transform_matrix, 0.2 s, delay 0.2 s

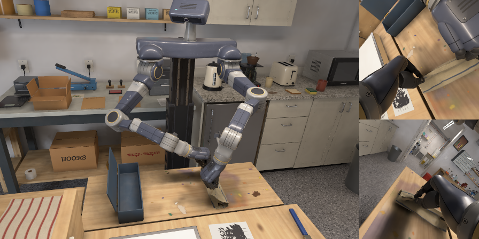R 417 16 67, 0 36 -93, 1 93 36, 0, tips 12 39 125, 20 49 125, 6 45 63, -10 43 56, -22 42 51. L 578 0 84, 0 36 -93, 1 93 36, 0, tips 17 -41 125, 16 -52 126, 6 -45 63, -10 -43 56, -22 -42 51. Base. Camera 1336 -342 777, -87 21 -44, 21 98 5
right matrix: -1.000 0.014 0.004 0.417 0.015 0.931 0.364 0.016 0.001 0.364 -0.931 0.067; gripper: 0.000; thumb: 0.012 0.039 0.125; index: 0.020 0.049 0.125; middle: 0.006 0.045 0.063; ring: -0.010 0.043 0.056; little: -0.022 0.042 0.051
left matrix: -1.000 0.012 0.000 0.578 0.011 0.931 0.364 0.000 0.005 0.364 -0.931 0.084; gripper: 0.000; thumb: 0.017 -0.041 0.125; index: 0.016 -0.052 0.126; middle: 0.006 -0.045 0.063; ring: -0.010 -0.043 0.056; little: -0.022 -0.042 0.051
base: 0.000 0.000 0.000

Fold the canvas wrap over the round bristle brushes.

right matrix: -1.000 0.014 0.007 0.417 0.015 0.904 0.428 -0.002 0.000 0.428 -0.904 0.051; thumb: 0.016 0.055 0.120; index: 0.019 0.037 0.120; middle: 0.006 0.044 0.063; little: -0.021 0.041 0.052
left matrix: -1.000 0.009 0.005 0.578 0.010 0.904 0.427 -0.021 -0.001 0.427 -0.904 0.057; thumb: 0.016 -0.056 0.120; index: 0.018 -0.038 0.120; ring: -0.010 -0.044 0.055; little: -0.021 -0.042 0.051
